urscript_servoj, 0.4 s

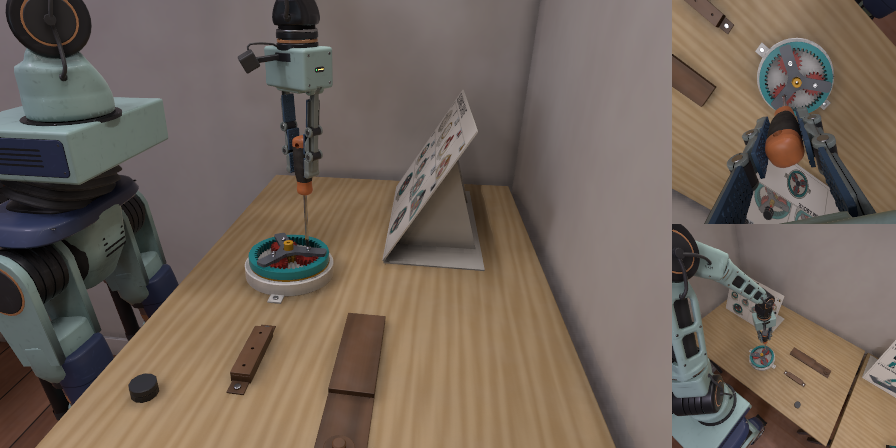R joints -39 22 -33 128 21 35 -66, 396 60 221, 0 0 -100, -83 56 0, 31. Torso joints 450. Base. Camera 600 -701 466, -17 89 -42, 98 19 -1
servoj([-0.6802, 0.3875, -0.5831, 2.2270, 0.3673, 0.6180, -1.1465])
rq_move(197)
set_torso([0.450])
set_base([0.000, 0.000, 0.0000])

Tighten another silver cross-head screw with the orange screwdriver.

servoj([-0.4739, 0.3591, -0.3509, 2.2121, 0.2130, 0.6024, -1.8959])
rq_move(218)
